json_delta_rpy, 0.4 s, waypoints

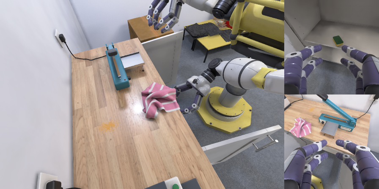R 585 -449 1048, 67 0 -74, 1 -100 0, 32, tips 29 -29 234, 29 29 234, -29 29 234, -29 -29 234. L 684 -136 647, 81 -12 -57, -14 -99 1, 76, tips 29 51 235, 29 -51 235, -29 -51 234, -29 51 235. Camera 1152 144 1469, -34 -51 -79, -76 64 -8

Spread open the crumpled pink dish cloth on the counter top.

{"right": {"position": {"x": 0.2, "y": -0.3, "z": -0.1}, "rotation": {"roll": -0.1, "pitch": 0.1, "yaw": -0.1}, "thumb": {"thumb_x": 0.0, "thumb_y": 0.0, "thumb_z": 0.1}, "index": {"index_x": 0.0, "index_y": 0.4, "index_z": 0.1}, "middle": {"middle_x": 0.0, "middle_y": 0.4, "middle_z": 0.1}, "ring": {"ring_x": 0.0, "ring_y": -0.4, "ring_z": 0.1}}, "left": {"position": {"x": -5.0, "y": 4.0, "z": 6.3}, "rotation": {"roll": 0.7, "pitch": 0.1, "yaw": 0.8}, "thumb": {"thumb_x": 0.0, "thumb_y": 0.1, "thumb_z": 0.0}, "index": {"index_x": 0.0, "index_y": -0.1, "index_z": -0.1}, "middle": {"middle_x": 0.0, "middle_y": 0.0, "middle_z": 0.1}, "ring": {"ring_x": 0.0, "ring_y": -0.1, "ring_z": 0.1}}}
